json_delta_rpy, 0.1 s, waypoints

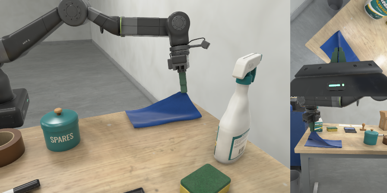R 749 -399 979, 3 -28 -96, -59 -78 21, 3. Camera 367 -997 1251, 33 86 -40, 93 -36 0

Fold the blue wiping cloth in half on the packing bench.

{"arm": {"position": {"x": 11.6, "y": 30.8, "z": -10.4}, "rotation": {"roll": -4.2, "pitch": 1.9, "yaw": -7.9}, "grip": 0.00}}
